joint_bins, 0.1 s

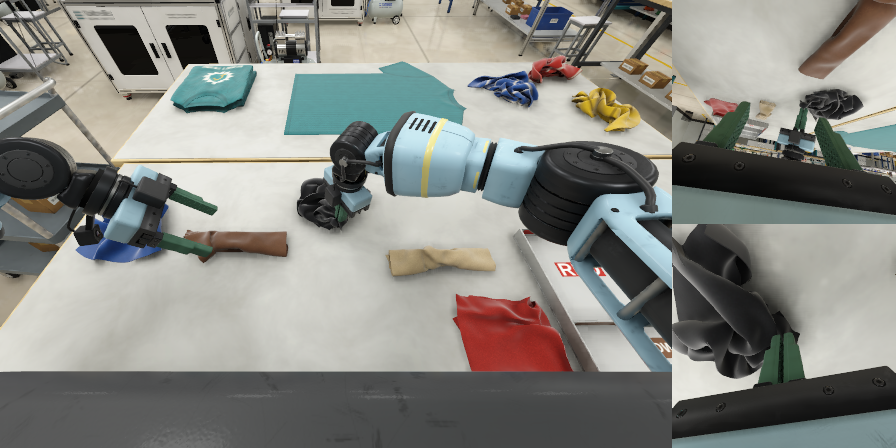R joints 104 10 -98 70 -96 71 117, 571 -12 871, 9 10 -99, -82 -56 -13, 3. L joints 92 72 -74 119 110 -57 -42, 433 224 999, 12 -66 -74, 98 18 0, 80. Torso joints 451. Base. Head 0 52. Camera 162 0 1358, 62 0 -79, 0 -100 0

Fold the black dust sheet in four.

129 128 128 128 129 129 128 13 128 128 128 128 128 128 128 185 128 128 128 128 128 128
